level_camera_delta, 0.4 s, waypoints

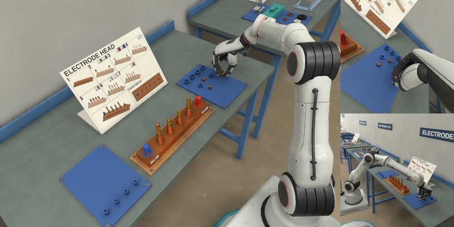R 200 775 966, 0 100 1, -84 -1 54, 5, tips 21 51 177, 34 77 178, 8 78 178, -14 57 87, -30 56 78. Base. Camera 826, -5 73 68, 100 7 0

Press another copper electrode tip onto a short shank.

R461429449500500500495t500507498i499496499m501497499r500502494l499502495 B500500500
